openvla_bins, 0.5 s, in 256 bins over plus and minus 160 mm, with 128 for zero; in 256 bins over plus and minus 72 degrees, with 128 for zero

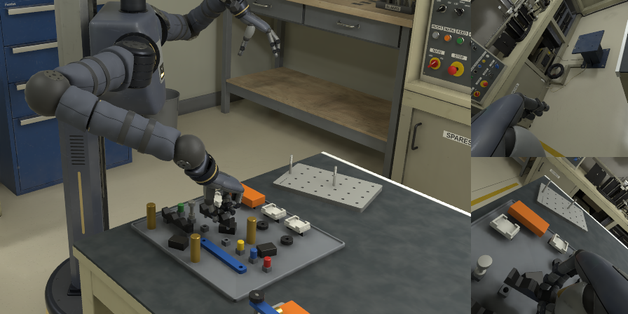R -36 135 1498, -3 91 41, 75 -25 61, 10, tips 15 33 124, 23 58 126, 6 59 125, -10 40 59, -21 40 54. L 76 -346 2133, -3 91 41, -100 -2 -4, 96, tips 15 12 123, 21 -106 124, 4 -106 125, -12 -107 122, -28 -104 102. Base. Camera 802, 3 -91 -41

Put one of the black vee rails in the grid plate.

187 71 175 128 121 126 0 128 128 128 128 128 128 128 128 128 128 129 127 128 129 127 128 128 128 128 128 128 255 128 128 128 128 128 128 128 128 128 128 128 128 128 128 128 128 128 128
